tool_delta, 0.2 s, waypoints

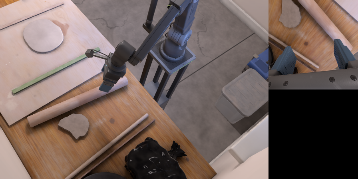R 21 933 568, -30 95 -7, 6 9 99, 82. Camera 1147, 12 86 49, 99 -14 0

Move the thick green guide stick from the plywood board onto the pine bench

R526525526501512494464
